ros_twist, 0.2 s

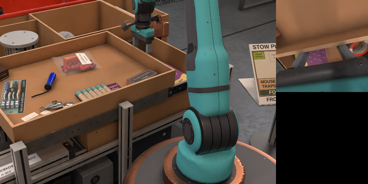R 685 -229 173, 0 0 -100, 100 0 0, 80. Base. Camera -516 733 891, 67 -53 -52, -61 -80 3

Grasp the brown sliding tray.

twist: {linear: {x: -0.003, y: 0.248, z: 0.002}, angular: {x: 0.00, y: 0.00, z: 0.00}}
gripper: {position: 0.080}
cmd_vel: {linear: {x: 0.000, y: 0.000}, angular: {z: 0.00}}
